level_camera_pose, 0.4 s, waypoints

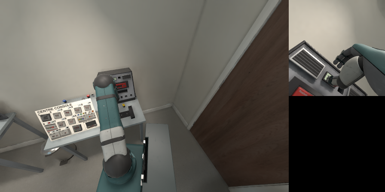R -330 559 785, -27 40 88, -11 -92 38, 37, tips 15 21 124, 22 74 125, 4 73 125. Base. Head -86 45. Camera 902, 0 70 71, 100 0 0
R417640446473540588489408538037t500500500i500500500m500500500 B500500500 E500500

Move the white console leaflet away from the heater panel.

R408637434474573563478432570040t500499500m500501500 E501500
